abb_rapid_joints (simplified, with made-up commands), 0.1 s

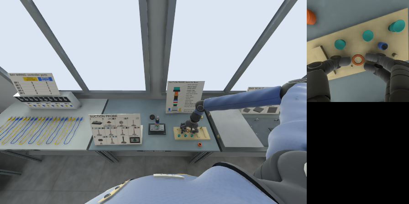R joints 74 61 -121 109 -49 -21 73, 529 -420 11, 0 0 -100, 49 87 0, 33, tips 0 -29 158, 15 27 160, -15 27 160. Torso joints 933. Base. Head -9 48. Camera 133 -21 947, 66 -10 -75, -16 -99 0
MoveAbsJ [74.3,60.6,-120.5,109.5,-49.4,-21.0,72.8], v10, fine, tool0;
g_MoveTo 33.2;
Set_thumb [0.0,-28.8,158.1];
Set_index [15.2,27.1,160.0];
Set_middle [-15.2,26.7,160.2];
Set_torso [933.1];
Set_base [0.0,0.0,0.0];
Set_head [-9.0,48.1];

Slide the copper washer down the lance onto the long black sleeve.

MoveAbsJ [74.3,60.6,-120.5,109.4,-49.4,-20.9,72.8], v10, fine, tool0;
g_MoveTo 33.5;
Set_thumb [0.0,-27.5,158.2];
Set_index [15.2,26.2,160.1];
Set_middle [-15.2,26.4,159.8];
